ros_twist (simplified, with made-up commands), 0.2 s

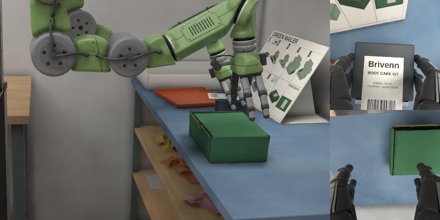R 586 -136 166, 17 1 -98, -5 100 0, 126, tips 19 -74 147, 18 74 147, -18 74 147, -18 -74 147. L 676 314 65, 42 -4 -91, -11 -99 -1, 119, tips 18 66 147, 18 -69 146, -18 -71 145, -18 66 149. Base. Camera 164 -1469 531, 14 95 -27, 99 -14 5

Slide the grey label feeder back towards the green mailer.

right_twist: {linear: {x: 0.001, y: -0.002, z: -0.001}, angular: {x: 0.00, y: 0.00, z: 0.00}}
right_gripper: {position: 0.126}
right_thumb: {thumb_x: 0.000, thumb_y: 0.000, thumb_z: 0.000}
right_index: {index_x: 0.000, index_y: 0.000, index_z: 0.000}
right_middle: {middle_x: 0.000, middle_y: 0.000, middle_z: 0.000}
right_ring: {ring_x: 0.000, ring_y: 0.000, ring_z: 0.000}
left_twist: {linear: {x: 0.001, y: 0.003, z: 0.066}, angular: {x: 0.00, y: 0.00, z: -0.01}}
left_gripper: {position: 0.121}
left_thumb: {thumb_x: 0.000, thumb_y: 0.011, thumb_z: -0.001}
left_index: {index_x: 0.000, index_y: -0.005, index_z: 0.002}
left_middle: {middle_x: 0.000, middle_y: -0.015, middle_z: 0.000}
left_ring: {ring_x: 0.000, ring_y: 0.007, ring_z: -0.001}
cmd_vel: {linear: {x: 0.000, y: 0.000}, angular: {z: 0.00}}
